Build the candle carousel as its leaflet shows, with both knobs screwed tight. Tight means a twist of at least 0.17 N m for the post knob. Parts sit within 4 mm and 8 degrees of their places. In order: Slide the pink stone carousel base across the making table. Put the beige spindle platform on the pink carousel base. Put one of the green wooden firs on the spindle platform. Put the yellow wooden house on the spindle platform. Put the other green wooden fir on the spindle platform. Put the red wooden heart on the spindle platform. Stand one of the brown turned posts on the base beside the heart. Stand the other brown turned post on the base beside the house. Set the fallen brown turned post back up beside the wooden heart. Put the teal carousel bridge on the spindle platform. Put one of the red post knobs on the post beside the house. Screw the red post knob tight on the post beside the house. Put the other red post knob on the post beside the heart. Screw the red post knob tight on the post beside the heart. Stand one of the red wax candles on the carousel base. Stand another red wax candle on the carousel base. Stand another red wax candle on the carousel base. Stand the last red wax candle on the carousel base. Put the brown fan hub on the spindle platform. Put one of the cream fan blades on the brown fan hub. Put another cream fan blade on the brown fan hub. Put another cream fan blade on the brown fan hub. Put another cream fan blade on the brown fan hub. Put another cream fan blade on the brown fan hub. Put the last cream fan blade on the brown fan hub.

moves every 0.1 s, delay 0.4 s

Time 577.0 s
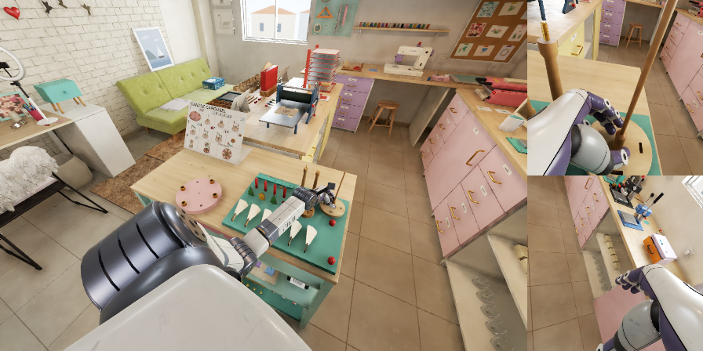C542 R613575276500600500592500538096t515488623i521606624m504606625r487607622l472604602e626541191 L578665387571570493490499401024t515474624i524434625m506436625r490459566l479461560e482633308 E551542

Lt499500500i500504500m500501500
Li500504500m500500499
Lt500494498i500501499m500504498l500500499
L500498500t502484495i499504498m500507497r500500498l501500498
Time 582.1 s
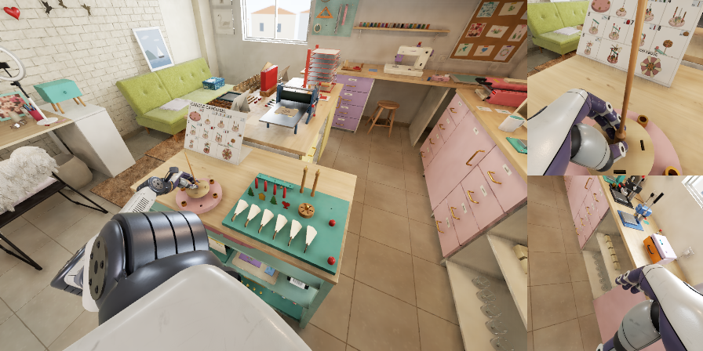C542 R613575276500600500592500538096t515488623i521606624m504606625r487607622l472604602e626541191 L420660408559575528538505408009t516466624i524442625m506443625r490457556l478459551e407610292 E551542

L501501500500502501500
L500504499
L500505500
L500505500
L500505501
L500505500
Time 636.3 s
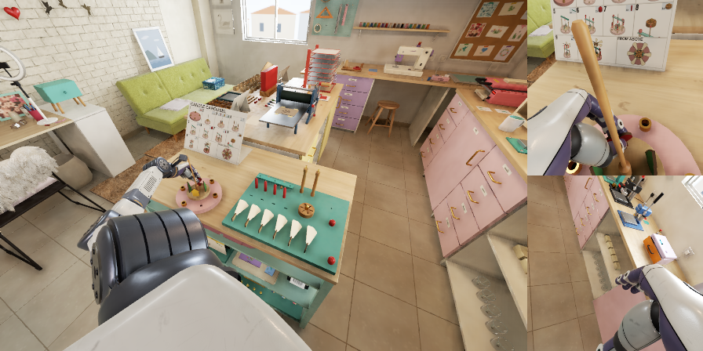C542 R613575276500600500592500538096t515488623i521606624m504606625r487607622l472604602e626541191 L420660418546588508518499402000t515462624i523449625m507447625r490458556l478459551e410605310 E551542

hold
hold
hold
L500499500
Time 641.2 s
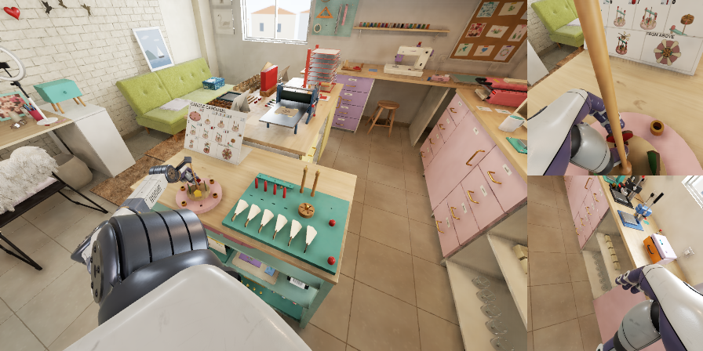C542 R613575276500600500592500538096t515488623i521606624m504606625r487607622l472604602e626541191 L418663417542589519543500410020t515471624i524435626m507436625r490460561l479461555e410608304 E551542

L498476502500502501500r500500502
L494474506499504503500r500500502l500500502
L495472514498509506500l501500501
L501469523496516510500r500500501
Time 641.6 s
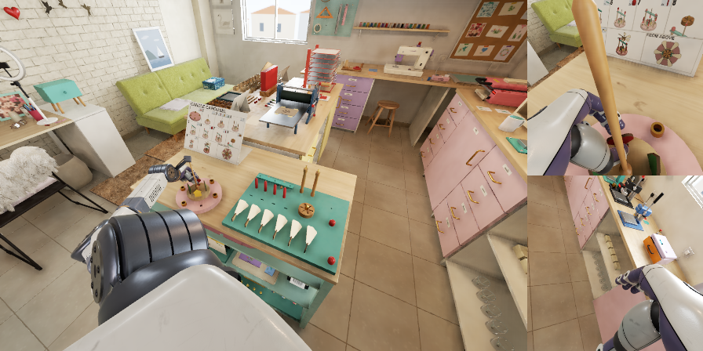C542 R613575276500600500592500538096t515488623i521606624m504606625r487607622l472604602e626541191 L418661418542589520543500410019t515470624i524436626m507436625r490460563l478461558e410608304 E551542

L516466528496520513500
L534466529497521514500
L550469525498519513500e509468537
L560471519499516511500e510470533
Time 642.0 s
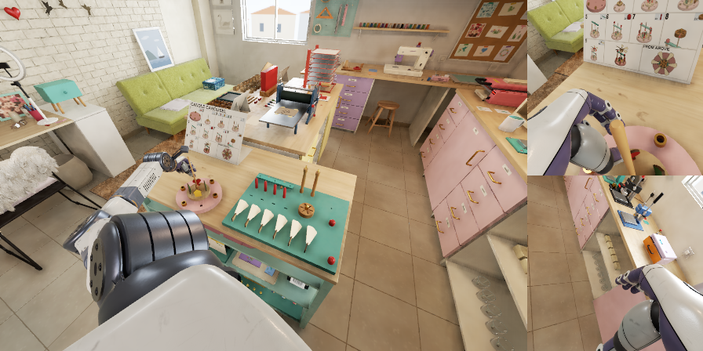C542 R613575276500600500592500538096t515488623i521606624m504606625r487607622l472604602e626541192 L416650421538591514535500406019t515470624i524436626m507436625r490460566l479461559e407602308 E551542

L565476513499514510500e512472529
L566480510500513508500e515472530
L562484508500511507500
L554489504501509506500
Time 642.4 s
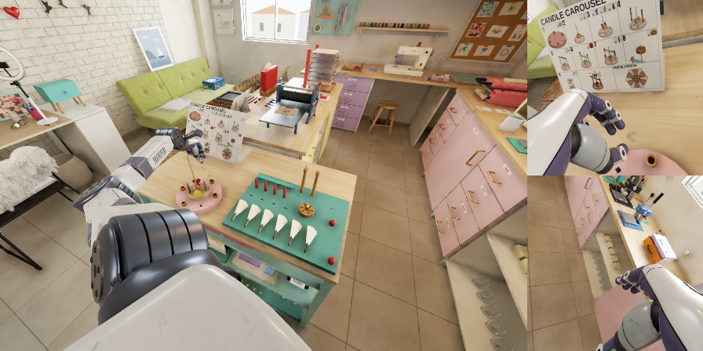C542 R613575276500600500592500538096t515488623i521606624m504606625r487607622l472604602e626541191 L430638432523597502507500400019t515470624i524436626m507436625r490460566l479461559e409589323 E551542

L548492501501508504500
L542494500501506503500
L538494500500505503500e516496513
L536495499500505503500e519520509
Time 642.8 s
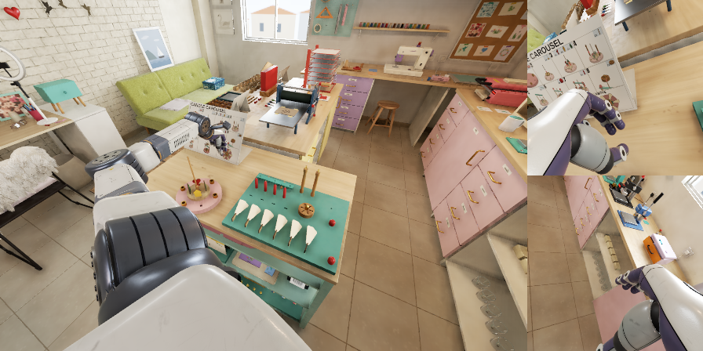C542 R613575276500600500592500538096t515488623i521606624m504606625r487607622l472604602e626541191 L455630435511599498491499400019t515470624i524436626m507436625r490460566l479461559e414578335 E551542

L538496499500505503500e524535507
L545495498501505503500e529534508
L556494495501505503500e536529511
L564494492501505503500
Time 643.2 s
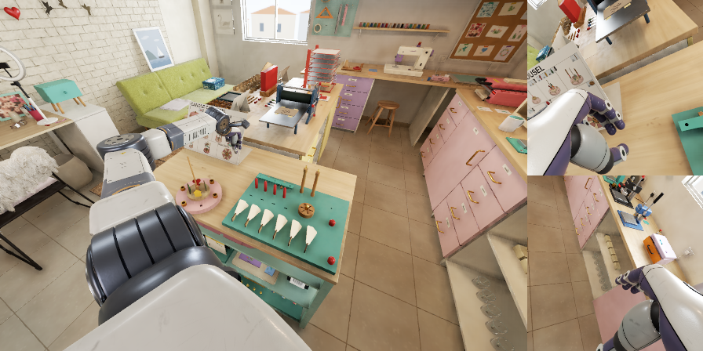C542 R613575276500600500592500538096t515488623i521606624m504606625r487607622l472604602e626541192 L471628436506600498482499402019t515470624i524436626m507436625r490460566l479461559e420570342 E551542

L568494489
L567496485
L567498482
L565500479
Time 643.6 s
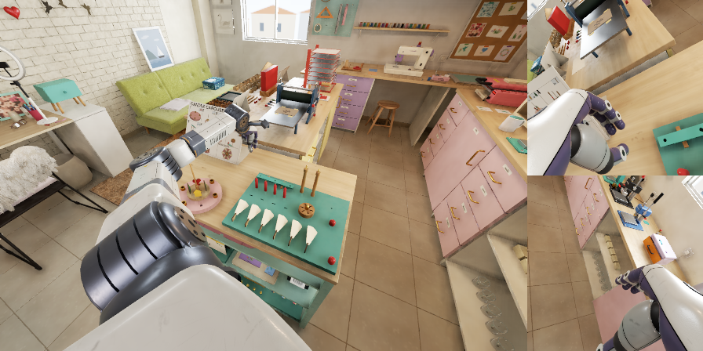C542 R613575276500600500592500538096t515488623i521606624m504606625r487607622l472604602e626541191 L491625434502600499475499403019t515470624i524436626m507436625r490460566l479461559e431583345 E551542

L563501476
L560503472
L558506469
L547507471
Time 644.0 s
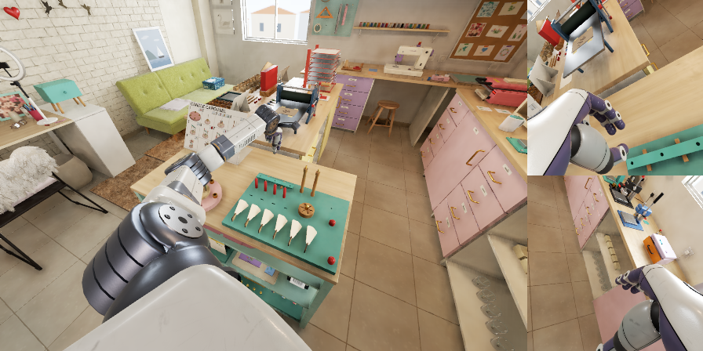C542 R613575276500600500592500538096t515488623i521606624m504606625r487607622l472604602e626541191 L518624428500600499474500403019t515470624i524436626m507436625r490460566l479461559e449591349 E551542

L532507477
L516505486
L506503494
hold
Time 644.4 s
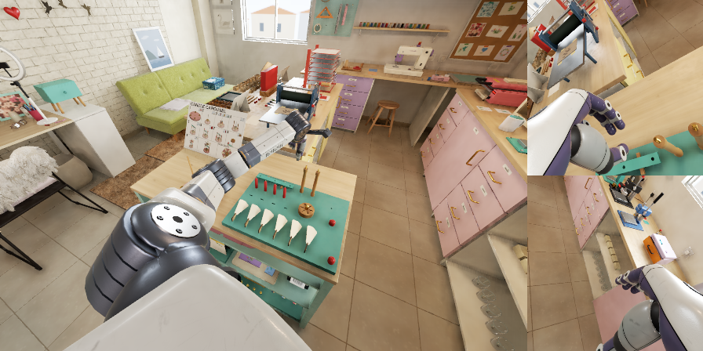C542 R613575276500600500592500538096t515488623i521606624m504606625r487607622l472604602e626541192 L542625417501600499474500403019t515470624i524436626m507436625r490460566l479461559e465596349 E551542

hold
hold
L498512500500501501500t500508501i500492500m500493500
L497524500t500513501i500487500m500488500
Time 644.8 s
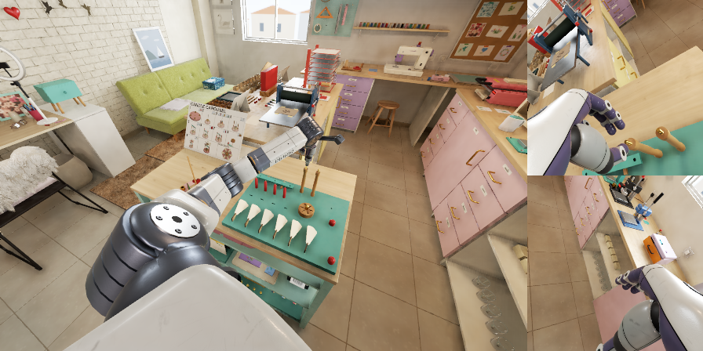C542 R613575276500600500592500538096t515488623i521606624m504606625r487607622l472604602e626541192 L548627412500600500474500403019t515470624i524436626m507436625r490460566l479461559e471598348 E551542

L497530499t500511500
L498525499
L499515500e496502498
hold
L500500500
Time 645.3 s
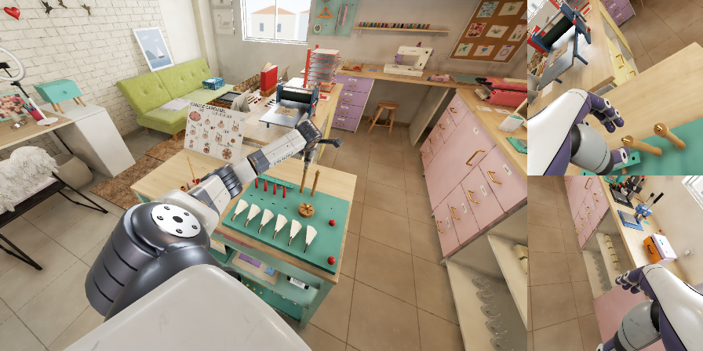C542 R613575276500600500592500538096t515488623i521606624m504606625r487607622l472604602e625541192 L548631412500600499473499404032t515477625i524429626m507429625r490460566l479461559e471600347 E551542

hold
hold
Lt500488500i500513500m500512500
hold
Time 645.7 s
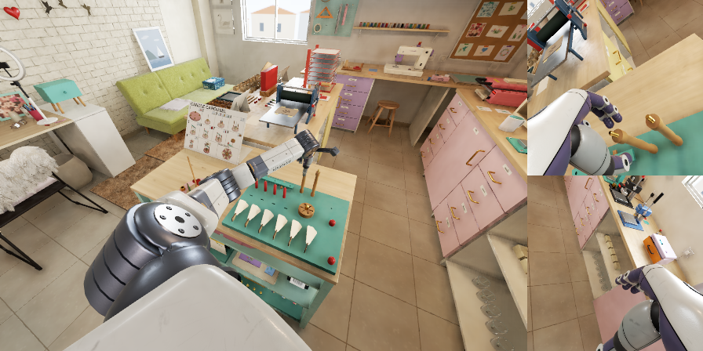C542 R613575276500600500592500538096t515488623i521606624m504606625r487607622l472604602e626541191 L547639412500600499473499404043t515482624i524424626m507424625r490460566l479461559e470602346 E551542

Lt500488500i500514500m500513500
Lt500490500m500506500
Lt500497500i500506500m500506500
Lt501500499i499503499m500502499
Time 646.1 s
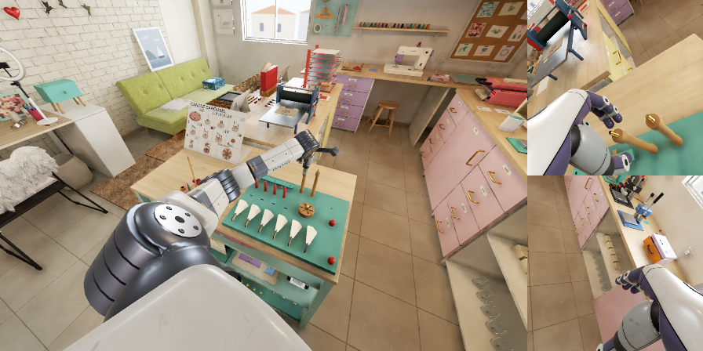C542 R613575276500600500592500538096t515488623i521606624m504606625r487607622l472604602e626541191 L547639412500600499473499404038t515480624i524427626m507427626r490460566l479461559e469602346 E551542

Lt501495498i498506498m499503498r500500499l500500499
Lt502488496i498507497m499505497r500500497l500500497
Lt502486496
Lt502486495i499508497m500505498r500500497l501500497
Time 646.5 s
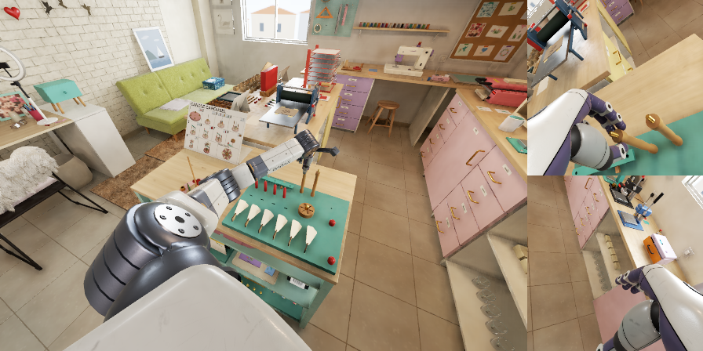C542 R613575276500600500592500538096t515488623i521606624m504606625r487607622l472604602e626541191 L547639412500600499473499404014t515468625i525439626m507439626r490460566l479461559e469602346 E551542

L500494500t501491497i499507498m500503499r500500497
L500483500t501492498l501499498
L497476502501499500500r500500497l500500498
L491476505501496500500l500500498
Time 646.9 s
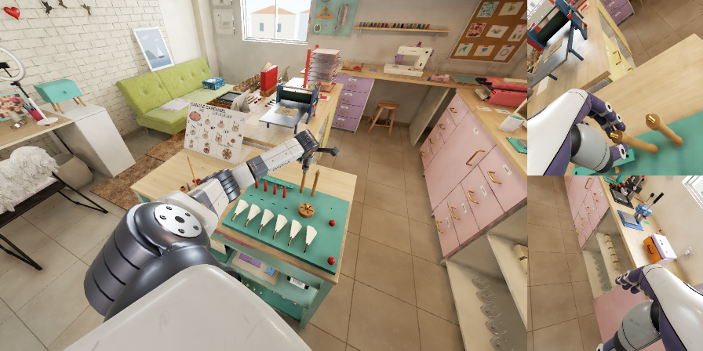C542 R613575276500600500592500538096t515488623i521606624m504606625r487607622l472604602e626541191 L547639412500600499473499404011t515468624i524440626m506442624r490460563l479461557e469602346 E551542

L482480507500492500500r500499497l500500498
L472481510500488500500
L459483513500486500500
L448483515501484500500r500499499l500499499
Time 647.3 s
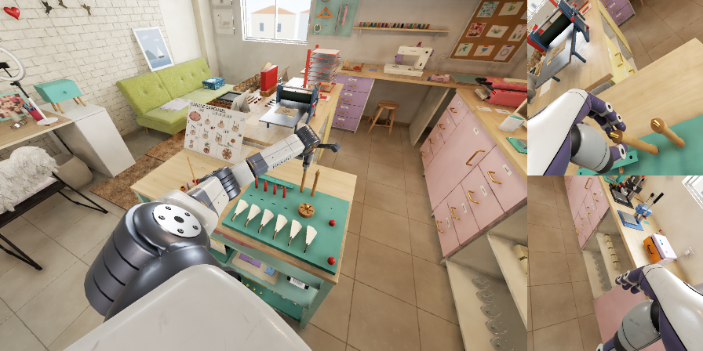C542 R613575276500600500592500538096t515488623i521606624m504606625r487607622l472604602e626541191 L547633412500600500474500404011t515468624i524441626m506443624r490460560l479460554e469600347 E551542

L440484516501483500500
L437485517501484500500
L435489518500486500500m500502499r499499499l500499499e459483499
L434493517500487500500
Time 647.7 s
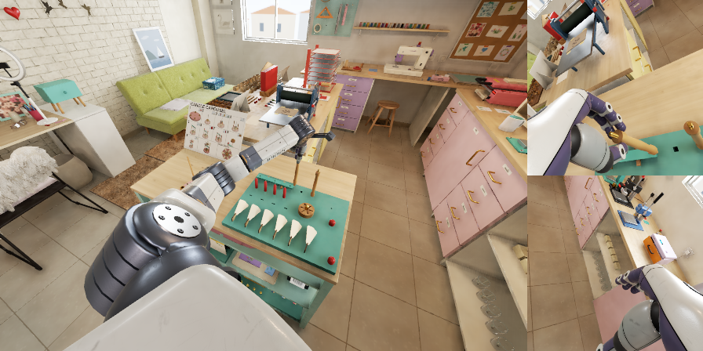C542 R613575276500600500592500538096t515488623i521606624m504606625r487607622l472604602e625541191 L536625416500600501488501401011t515468624i524441626m506443624r490459558l479460552e464597349 E551542

L434494515500487501500
L435494513500488501500
L434495512501488501500r500499499
L433499511501488500500
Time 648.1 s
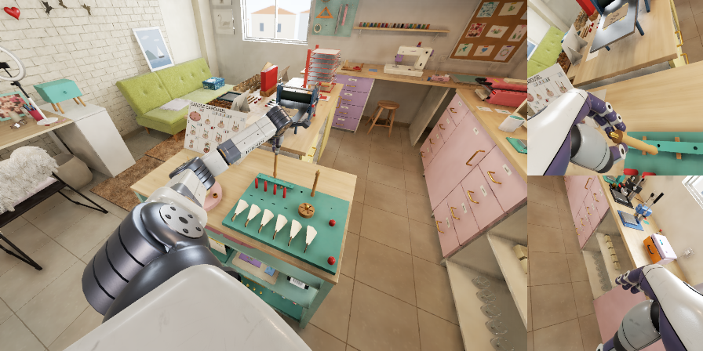C542 R613575276500600500592500538096t515488623i521606624m504606625r487607622l472604602e626541191 L511620423500600502510502401011t515468624i524441626m506443624r490458557l478459551e449592348 E551542

L432502509501488500500
L432504508500488501500m500502500
L434506506500489501500t501490497e476496484
L435509504500490501500e481511481
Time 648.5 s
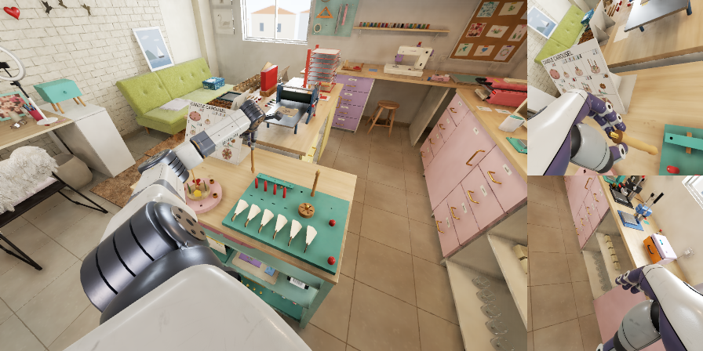C542 R613575276500600500592500538096t515488623i521606624m504606625r487607622l472604602e626541191 L485617428499600502527502404011t515468624i524441626m506442624r490458556l478458551e433584345 E551542

L434513501501492501500t501489497i499508498m500504499e483521478
L435515499501494501500t502488496i498509497m500505497e485521478
L436517496500496500500t502487496
L438518493m500504498
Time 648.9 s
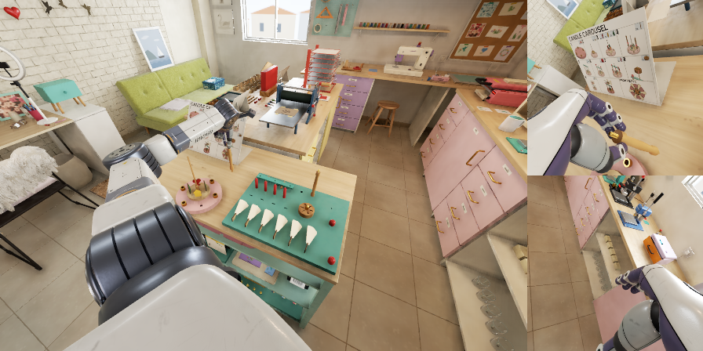C542 R613575276500600500592500538096t515488623i521606624m504606625r487607622l472604602e626541191 L458619431499600503542503409011t514468624i524441626m506442625r490457556l478458551e420577340 E551542

L448518492
L462516492
L478511494
L491505497
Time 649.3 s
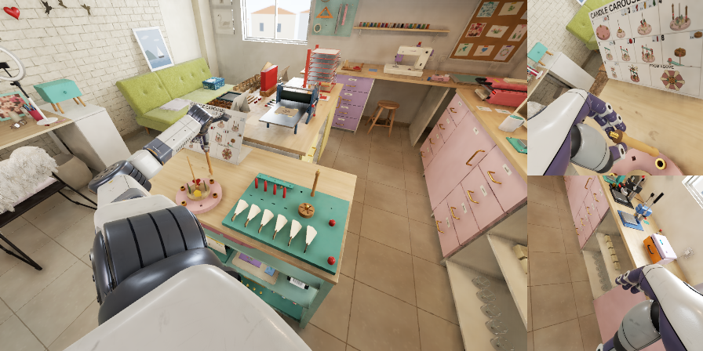C542 R613575276500600500592500538096t515488623i521606624m504606625r487607622l472604602e626541191 L431624431498600503550503414011t514467624i524441626m506443624r490457556l478458551e414586331 E551542

Lt502492498i499507498m500502499
hold
hold
hold
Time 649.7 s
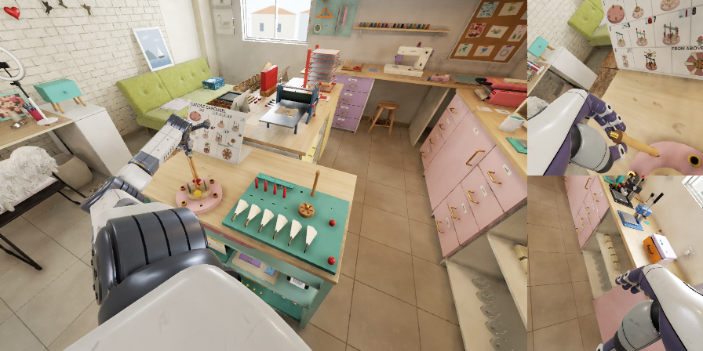C542 R613575276500600500592500538096t515488623i521606624m504606625r487607622l472604602e626541191 L415631428498600503551503414011t514467624i524441626m506443624r490457556l478458551e411591324 E551542

L499504501500500499500
L498507502501500498500
L498507501
hold
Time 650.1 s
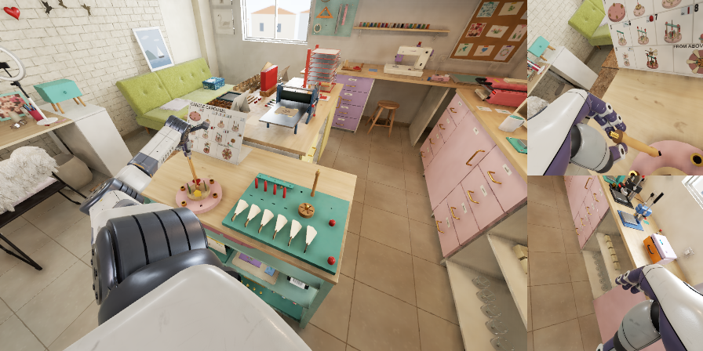C542 R613575276500600500592500538096t515488623i521606624m504606625r487607622l472604602e626541191 L414631428498600503551504414011t514468624i524441626m506442624r490457556l478458551e410592323 E551542

L500500500
hold
hold
hold
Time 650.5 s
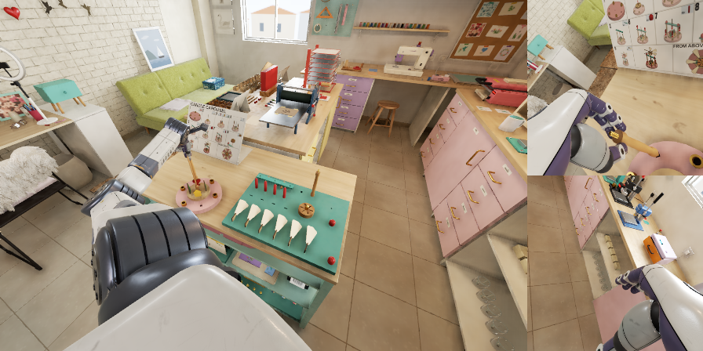C542 R613575276500600500592500538096t515488623i521606624m504606625r487607622l472604602e626541191 L413633428500600504551503414011t514468624i524441626m506442624r490457556l478458551e411593323 E551542

L500500500499500501500
L500501500
L500502500
hold
L500502500
L500503500
L500505500
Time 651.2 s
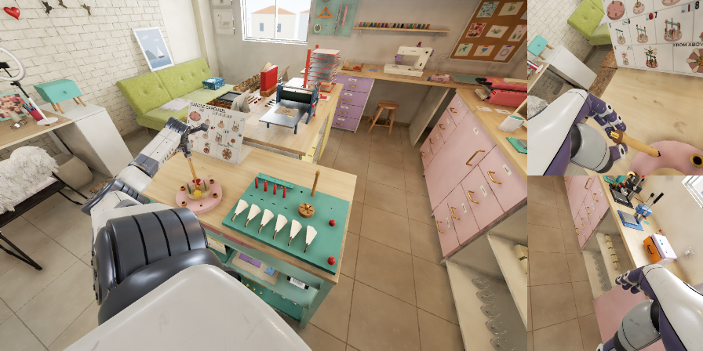C542 R613575276500600500592500538096t515488623i521606624m504606625r487607622l472604602e626541191 L413633428499600503551503414011t514468624i524441626m506442624r490457556l478458551e411592324 E551542

L500506499t503491498
L500500500t503490497i498508497m500503499
hold
L499500501
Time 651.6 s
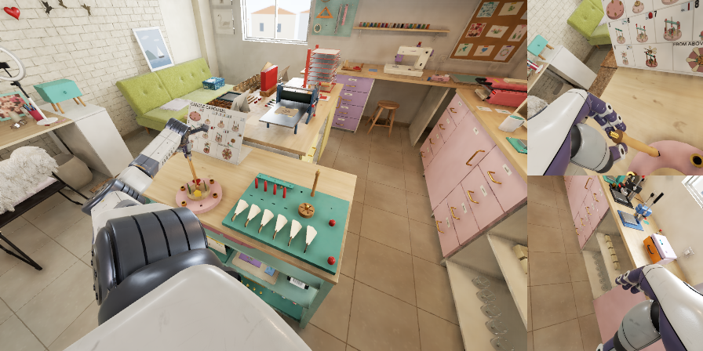C542 R613575276500600500592500538096t515488623i521606624m504606625r487607622l472604602e626541191 L413634428499600503551503414011t514468624i524441626m506442624r490457556l478458551e411593324 E551542

hold
hold
hold
L500498500t502491498i499507498m500502500
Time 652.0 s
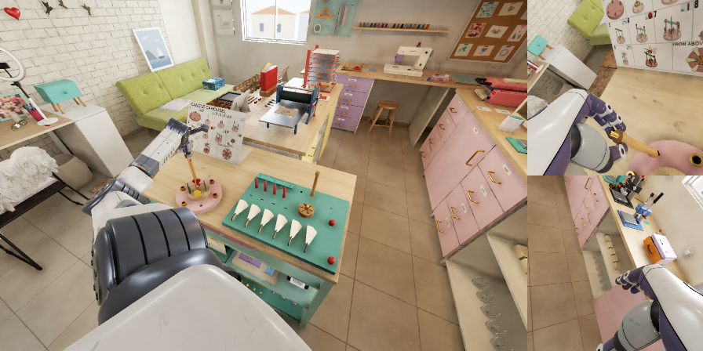C542 R613575276500600500592500538096t515488623i521606624m504606625r487607622l472604602e626541192 L414634428499600503551503414011t515468624i524441626m506443624r490457556l478458551e411593324 E551542

L499497500
hold
L500499500
hold
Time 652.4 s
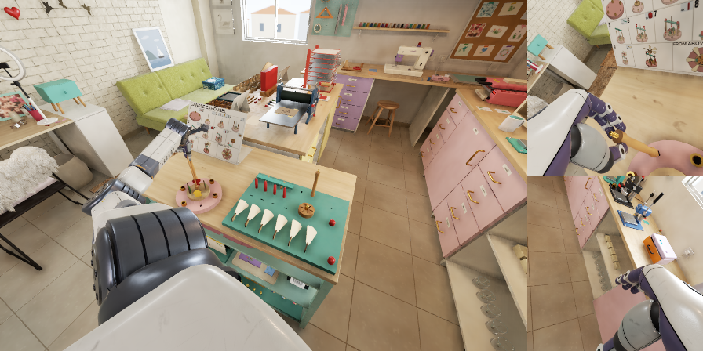C542 R613575276500600500592500538096t515488623i521606624m504606625r487607622l472604602e626541192 L413634428499600503551503414011t515468624i524441626m506443624r490457556l478458551e411593324 E551542

hold
hold
hold
L500500500500501501500
hold
